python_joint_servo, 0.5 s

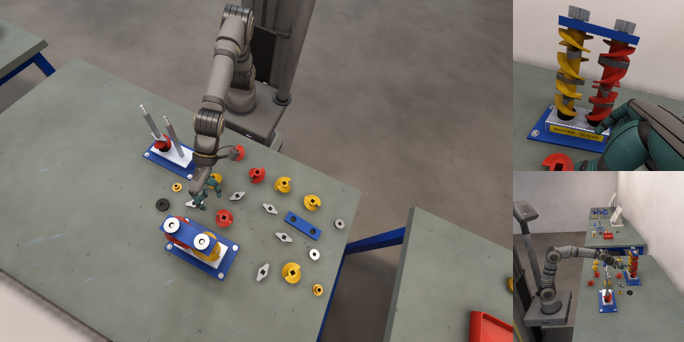R joints -17 11 -2 96 0 28 44, 568 172 876, 16 48 -87, 95 -31 0, 26, tips 13 12 105, 12 66 105, 6 37 62. Torso joints 314. Base. Camera 707 327 1502, -41 -12 -90, -44 90 8
arm.servo_j([-0.298, 0.185, -0.029, 1.669, 0.008, 0.481, 0.763])
arm.gripper.move(0.026)
arm.move_thumb(0.013, 0.012, 0.105)
arm.move_index(0.012, 0.066, 0.105)
arm.move_middle(0.006, 0.037, 0.062)
torso.move(0.314)
base.move(0.000, 0.000, 0.000)

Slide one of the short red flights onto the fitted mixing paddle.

arm.servo_j([-0.373, 0.230, -0.073, 1.786, -0.105, 0.319, 0.920])
arm.gripper.move(0.027)
